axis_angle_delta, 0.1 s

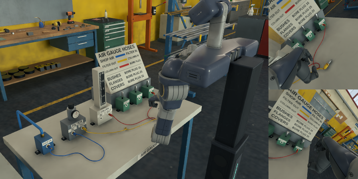R 470 -358 271, 25 -4 -97, 95 -16 25, 13, tips 18 27 106, 17 66 108, 6 44 74, -10 40 66, -22 39 60. L 392 -129 81, -2 -9 -100, -97 22 0, 10, tips 17 -29 106, 18 -65 108, 6 -44 75, -10 -40 66, -21 -39 59. Base. Camera -368 956 850, 60 -67 -43, -74 -67 1

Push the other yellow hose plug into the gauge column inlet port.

right position: 0.0 -0.3 -0.1; rotation: 0.94 -0.11 -0.32 0.2; gripper: 1.3; index: 0.0 0.0 0.0; middle: 0.0 0.0 0.0; ring: 0.0 0.0 0.0; little: 0.0 0.0 -0.1
left position: 0.0 -0.2 0.0; rotation: 0.99 -0.14 -0.10 0.1; gripper: 1.0; thumb: 0.0 0.0 0.0; index: 0.0 0.0 0.0; middle: 0.0 0.0 -0.1; ring: 0.0 0.0 0.0; little: 0.0 0.0 -0.1
base: 0.0 0.0 0.0
